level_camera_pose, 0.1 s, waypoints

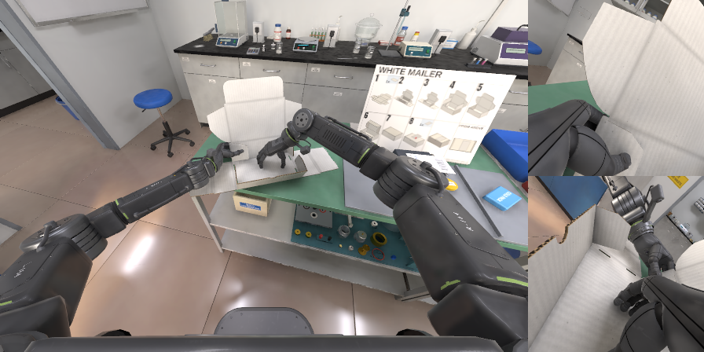R 30 457 461, -1 100 1, -100 -1 2, 65, tips 13 1 105, 17 78 105, 4 79 105, -11 79 102, -23 79 90. L -90 427 517, 88 26 40, 41 1 -91, 6, tips 13 -30 104, 17 -52 105, 3 -46 105, -10 -44 102, -23 -45 91. Base. Head 0 48. Camera 1271, 0 74 67, 100 0 0
R507614365499600501400499502065t500500500i500500500m500500500r500500500l500500500 L478607379588526540541501409006t500500500i500500500m500500500r500500500l500500500 B500500500 E500500

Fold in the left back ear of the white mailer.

R508617365500600500400500502050t501506501i500500501m500500502l500501499 L478607378588527539541500409000t505466480i500519492m501513493 E499500
